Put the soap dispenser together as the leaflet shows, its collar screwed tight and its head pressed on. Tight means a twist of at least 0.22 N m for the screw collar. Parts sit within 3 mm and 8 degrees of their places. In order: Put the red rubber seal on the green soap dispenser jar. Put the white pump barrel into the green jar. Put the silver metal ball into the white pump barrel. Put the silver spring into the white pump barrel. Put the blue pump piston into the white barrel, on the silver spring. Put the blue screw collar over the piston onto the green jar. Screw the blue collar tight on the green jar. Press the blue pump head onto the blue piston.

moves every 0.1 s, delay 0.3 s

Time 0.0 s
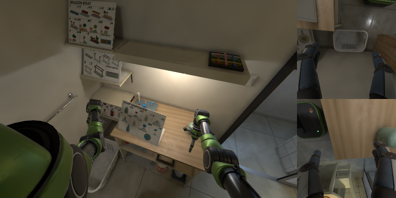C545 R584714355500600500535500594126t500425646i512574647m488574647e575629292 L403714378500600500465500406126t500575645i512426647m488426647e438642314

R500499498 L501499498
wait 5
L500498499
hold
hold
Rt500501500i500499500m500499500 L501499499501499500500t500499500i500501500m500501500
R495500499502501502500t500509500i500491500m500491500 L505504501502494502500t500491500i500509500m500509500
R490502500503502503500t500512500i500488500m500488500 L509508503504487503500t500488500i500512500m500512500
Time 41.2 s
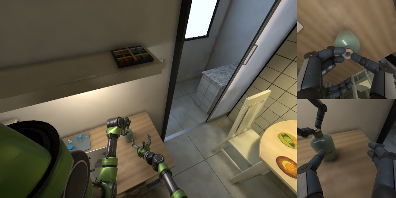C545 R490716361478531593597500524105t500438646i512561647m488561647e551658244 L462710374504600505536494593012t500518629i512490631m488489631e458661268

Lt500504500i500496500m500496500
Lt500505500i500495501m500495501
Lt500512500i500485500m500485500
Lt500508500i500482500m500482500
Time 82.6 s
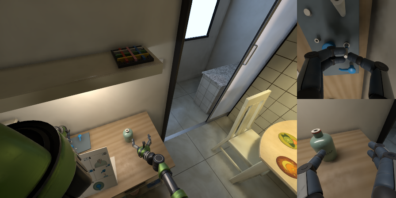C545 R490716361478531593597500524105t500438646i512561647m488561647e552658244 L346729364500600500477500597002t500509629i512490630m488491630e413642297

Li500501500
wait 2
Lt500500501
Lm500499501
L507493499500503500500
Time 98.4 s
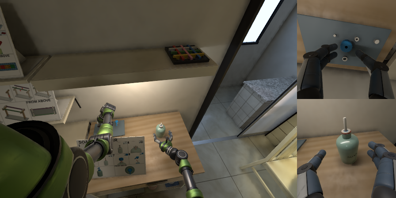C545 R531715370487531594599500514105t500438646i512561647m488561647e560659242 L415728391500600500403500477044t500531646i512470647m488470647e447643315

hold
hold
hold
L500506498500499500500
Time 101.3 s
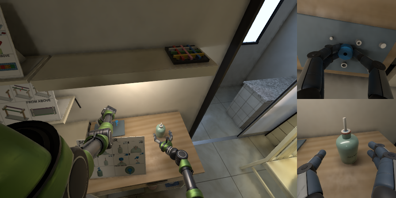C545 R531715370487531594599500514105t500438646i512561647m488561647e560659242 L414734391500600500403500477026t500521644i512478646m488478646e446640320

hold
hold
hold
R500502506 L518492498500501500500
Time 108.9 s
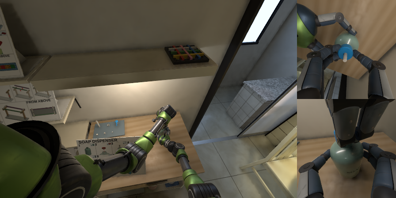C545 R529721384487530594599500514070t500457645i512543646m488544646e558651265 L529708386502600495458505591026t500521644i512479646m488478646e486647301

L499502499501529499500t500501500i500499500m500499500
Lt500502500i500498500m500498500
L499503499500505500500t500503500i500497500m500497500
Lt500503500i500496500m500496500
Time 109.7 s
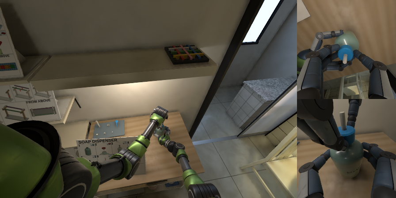C545 R529720384487530594599500514070t500457645i512543646m488544646e558651265 L529709386499600496536504593033t500525645i512475646m488474646e479651297

L500499499500496500500
L499498498500477500500
L499498498501455500500m500500499
L499497498501438500500
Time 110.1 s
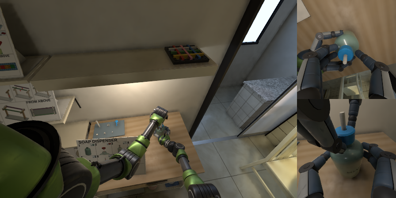C545 R529720384487530594599500514070t500457645i512543646m488544646e558651265 L529709386499600496536504593044t500531645i512470646m488470647e479651297

L500497499502429501500
L500497500503426501500
L500497500503424502500
L499496500503424503500
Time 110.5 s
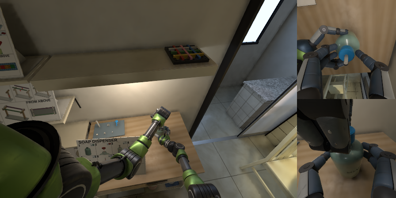C545 R529720384487530594599500514070t500457645i512543646m488544646e558651265 L528709385500600495501505600044t500531646i512470647m488470646e481651297

L499496499502423503500
L499496499501424503500
L498496498500427503500
L497496498500447503500
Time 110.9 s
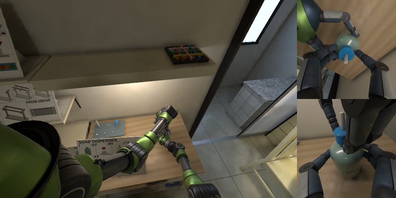C545 R529720384487530594599500514070t500457645i512543646m488544646e558651265 L529708385503600498422503562044t500531646i512470647m488470646e491642307

L497496498499469502500t500496500i500505500m500504501
Lt500489500i500511500m500511501
L499498499500499500500t500493499i500505499m500504500
L500499500500521500500t500486495i500511496m500510496
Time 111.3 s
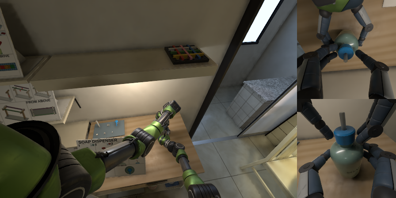C545 R529720384487530594599500514070t500457645i512543646m488544646e558651264 L529708385501600501400501501044t500531646i512470647m488470646e496633315

L500500500500544500500t500480491i500518494m500516494
L500499500500562500500t500479491i500520493m500518494
L500499499500571500500t500483494i500517495m500515496
L500498499501575500500
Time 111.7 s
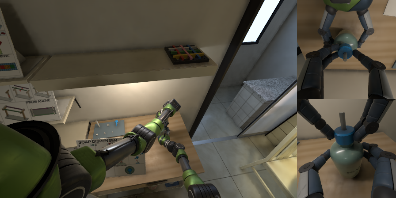C545 R529720384487530594599500514070t500457645i512543646m488544646e558651264 L528708385501600500400501500028t500521644i512476646m488476646e496634315

L500499499501576501500t500481492i500519494m500516495
L500499499502576500500t500478491i500521493m500518494
L500499499502576500500i500520493
L500499499502576499500
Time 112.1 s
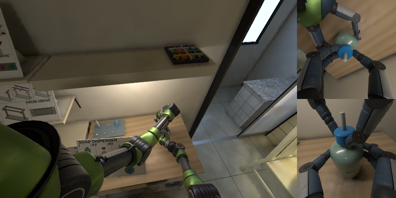C545 R529720384487530594599500514070t500457645i512543646m488544646e558651264 L529708385501600498420502560027t500521644i512477646m488477646e491642306

L500498499502572499500t500483494i500515496m500513496
L500498500502553499500t500494498i500505499m500505499
L499498500502531499500t500501500i500499500m500499500
L499498500501514499500t500502500i500498500m500498500
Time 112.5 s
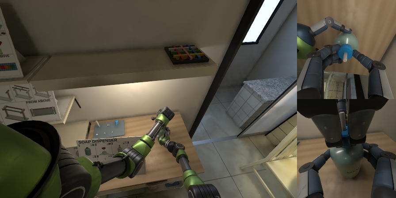C545 R529720383487530594599499514070t500457645i512543646m488544646e558651264 L529708385500600498500502600026t500521644i512478646m488478646e481651296

Lt500502500i500497500m500497500
L500499499t500503500i500496500m500496500
Lt500506501i500495500m500495500
hold
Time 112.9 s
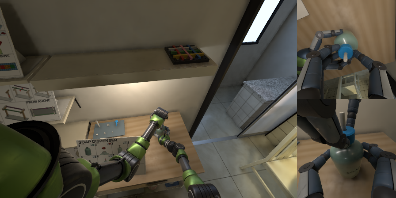C545 R529720384487530594599499514069t500457645i512543646m488544646e558651265 L529708386499600500535500594031t500524644i512476647m488475646e478652295

Lt500504501
hold
L500499499500496500500
L500500498500477500500t500501500
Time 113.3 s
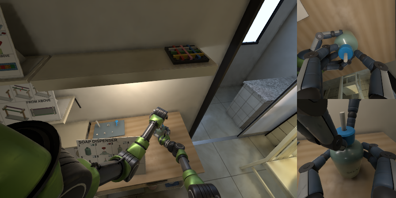C545 R529720384487530594599500514069t500457645i512543646m488544646e558651265 L529708386500600500536500593040t500529645i512471647m488471646e478652295

L500500498500455500500
L499500499500438500500
L499499500501429500500
L499498501501426501500
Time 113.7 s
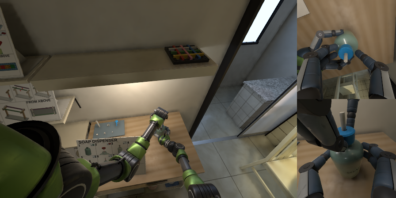C545 R529720384487530594599500514069t500457645i512543646m488544646e558651265 L529708385500600499518501598043t500531645i512470647m488470646e480652295

L499498500501424501500
L499497500501423502500
L499498499501423502500
L499497499500424502500
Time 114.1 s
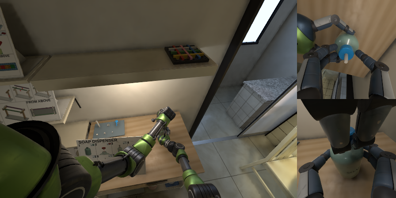C545 R529720384487530594599500514069t500457645i512543646m488544646e558651265 L529708385502600499444502583044t500531645i512470647m488470646e487647301

L498497498500428502500
L497497498500447502500
Lt500496500i500504500m500504500
L498498498499486501500t500489500i500511500m500511500
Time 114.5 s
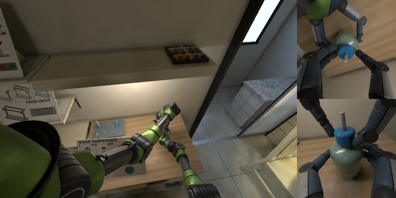C545 R529720384487530594599500514069t500457645i512543646m488544646e558651265 L529708385502600500403502526044t500531645i512470647m488470646e494639310

L499499498499498500500t500493498i500505499m500505499
L500499499499521500500t500486495i500511497m500510497
L500500500500544500500t500480491i500517493m500515494
L500499500500563500500t500480491i500520493m500517494
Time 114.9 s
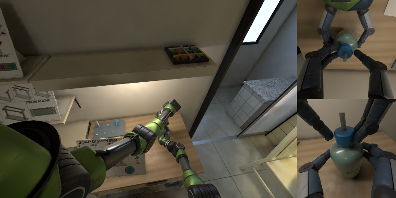C545 R529720384487530594599500514069t500457645i512543646m488544646e558651264 L528708385500600500401500490032t500525645i512475647m488476647e497631317

L500499499500571500500t500479491i500521493m500519494
L499498499501575500500t500479492
L500499500501576500500
L500499500502577500500m500518494
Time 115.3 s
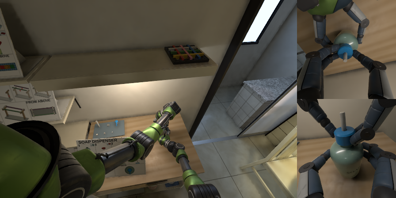C545 R529720384487530594599500514069t500457645i512543646m488544646e558651264 L529708385501600499410502543027t500521643i512476646m488478645e493639309

L500499500502577500500
L500498499502576500500
L500498499502572499500
L500498500502554499500
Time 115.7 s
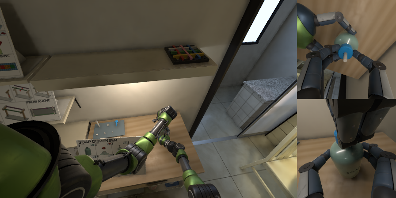C545 R529720384487530594599499514069t500457645i512543646m488544646e558651264 L529708385500600498469502595026t500521643i512477646m488479645e485649299

L499498500502533499500
hold
hold
hold
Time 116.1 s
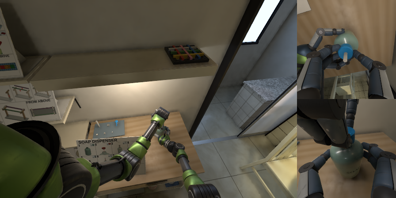C545 R529720384487530594599499514069t500457645i512543646m488544646e558651264 L529708385499600499529502596026t500521644i512477646m488479645e480652296

hold
hold
Lt500482493i500515495m500513496
Lt500493498i500506499m500505499
